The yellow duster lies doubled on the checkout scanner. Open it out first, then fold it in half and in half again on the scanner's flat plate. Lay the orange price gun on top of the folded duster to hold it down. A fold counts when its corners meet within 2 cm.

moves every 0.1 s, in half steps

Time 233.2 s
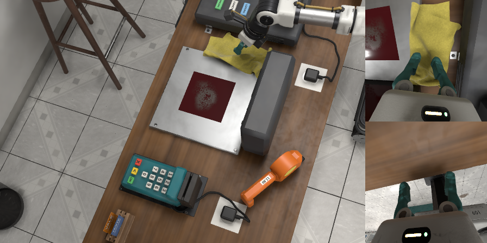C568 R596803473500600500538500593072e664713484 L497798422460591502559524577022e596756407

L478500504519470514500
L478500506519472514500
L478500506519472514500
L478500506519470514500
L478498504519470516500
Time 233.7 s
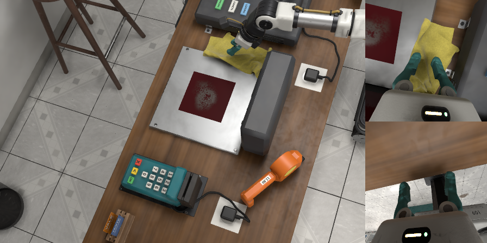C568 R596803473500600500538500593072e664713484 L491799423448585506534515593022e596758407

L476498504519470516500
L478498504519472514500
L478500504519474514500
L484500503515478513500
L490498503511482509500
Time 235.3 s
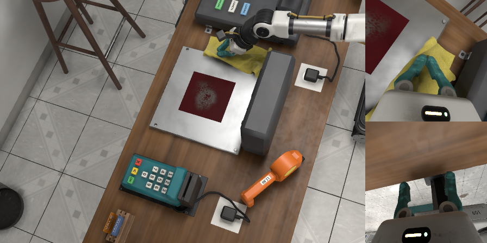C568 R596803473500600500538500593072e664713484 L481806424432573503504500600000e594764409

L497508490498490504500
L499506492500492504500
L501504494500494504500
L502500496
hold
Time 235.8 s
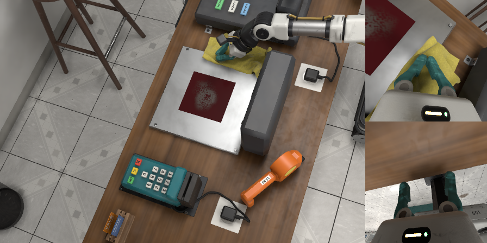C568 R596803473500600500538500593072e664713484 L480808422429571498498500600000e594766410

hold
hold
L504500500
L504502498500498502500
L499502492498492504500
L497502484499486508500
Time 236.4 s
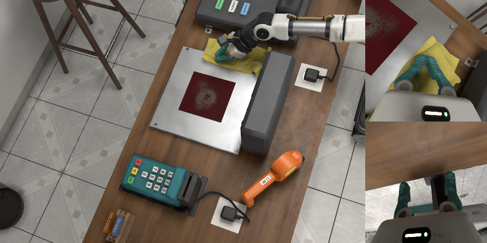C568 R596803473500600500538500593072e664713484 L480808421428569495494501600000e594766410

L492502481499482510500
L492502477499482512500
L492502479497484512500
L494502480497486510500
L499502488
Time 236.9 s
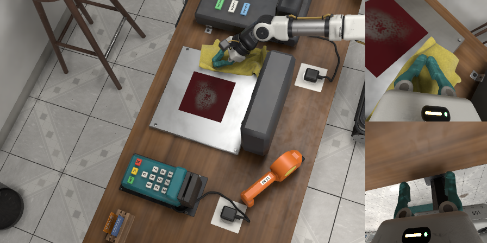C568 R596803473500600500538500593072e664713484 L477808416423562485481500598000e594767412

L502502496
hold
hold
L504494500500500500520
L504486504500502500500
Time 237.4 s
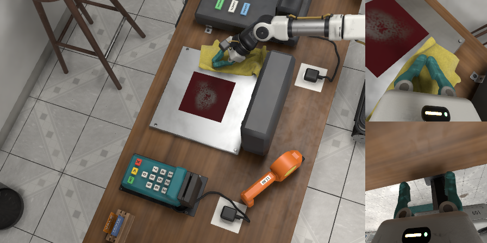C568 R596803473500600500538500593072e664713484 L477808416423562485480500598000e594767412

L505474510500508498500
L508468519500514496500
L509472531500524496500
L510480541500532496500
L508486545500536496500
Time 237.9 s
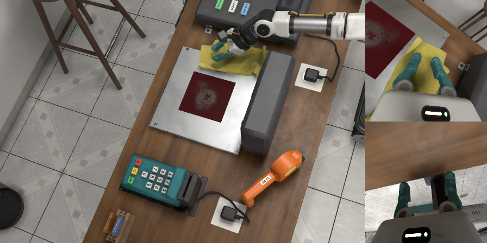C568 R596803473500600500538500593072e664713484 L478802423424565498499501600020e595763409

L506490548500536496500
L506498546498538500500
L508508545496536504500
L508510544497534508500
L505514540497530508500
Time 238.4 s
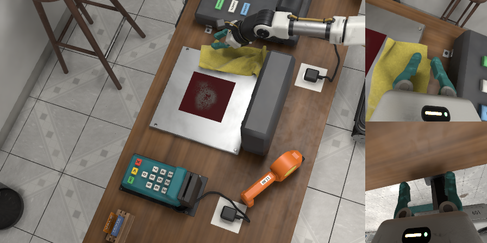C568 R596803473500600500538500593072e664713484 L479804434425563520529504596020e594765408

L504518526499520506500
L503520514500510502500
L504518506500504502500
L504514502
hold
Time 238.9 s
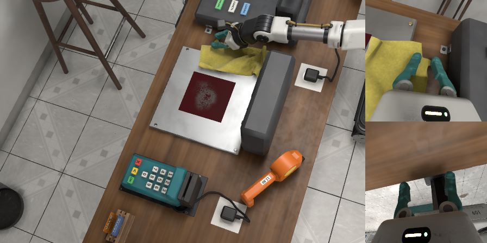C568 R596803473500600500538500593072e664713484 L478809437425562525536506593020e594769408

hold
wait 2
L506502501
L506504501
L504506500
L504508502
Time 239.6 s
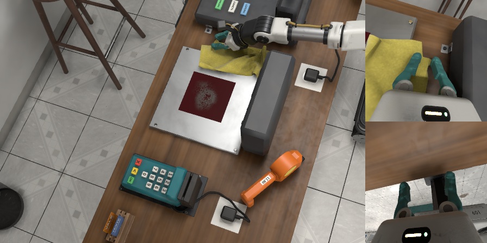C568 R596803473500600500538500593072e664713484 L478810437425562525536506593020e594770408

L504508502
L504506502
hold
hold
hold
L504504500500500498490
